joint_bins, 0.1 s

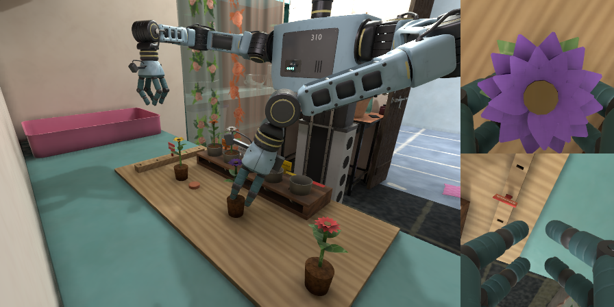R joints 111 66 -110 93 -81 89 -89, 490 -367 238, 0 0 -100, 42 -91 0, 13, tips 19 -15 131, 19 15 131, -19 14 131, -19 -14 131. L joints 87 41 -110 96 -93 49 -95, 513 112 77, 17 -30 -94, -87 -50 0, 29, tips 19 23 131, 19 -22 131, -19 -22 131, -19 22 131. Torso joints 713. Base. Camera 869 454 368, -63 -69 -36, -74 67 0

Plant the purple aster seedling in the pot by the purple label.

128 128 128 128 128 128 128 31 128 128 128 128 128 128 128 128 128 128 128 128 128 128 128 128 128 128 128 50 128 127 128 128 130 128 128 129 128 128 126 128 128 128 128 128
